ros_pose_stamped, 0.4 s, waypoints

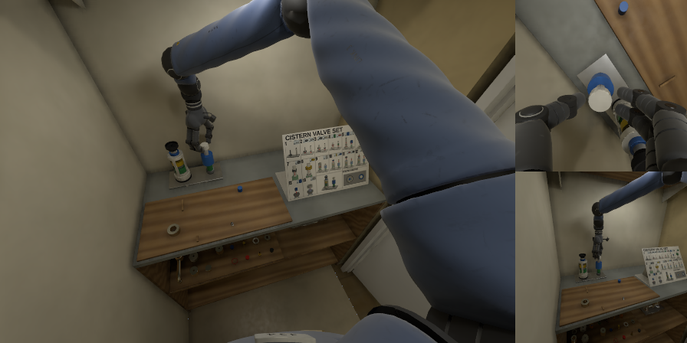R 890 83 1012, 0 0 -100, -82 57 0, 48, tips 0 -36 177, 15 34 178, -15 34 178. Camera 139 -18 1542, 70 -14 -70, -19 -98 0
pose: {position: {x: 0.8897, y: 0.0834, z: 1.0123}, orientation: {x: 0.463, y: -0.886, z: 0.001, w: 0.002}}
gripper: {position: 0.0479}
thumb: {thumb_x: 0.0000, thumb_y: -0.0362, thumb_z: 0.1766}
index: {index_x: 0.0152, index_y: 0.0342, index_z: 0.1777}
middle: {middle_x: -0.0152, middle_y: 0.0343, middle_z: 0.1777}

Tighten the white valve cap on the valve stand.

pose: {position: {x: 0.8897, y: 0.0827, z: 1.0123}, orientation: {x: 0.463, y: -0.886, z: 0.001, w: 0.002}}
gripper: {position: 0.0490}
thumb: {thumb_x: 0.0000, thumb_y: -0.0359, thumb_z: 0.1765}
index: {index_x: 0.0152, index_y: 0.0335, index_z: 0.1777}
middle: {middle_x: -0.0152, middle_y: 0.0348, middle_z: 0.1775}
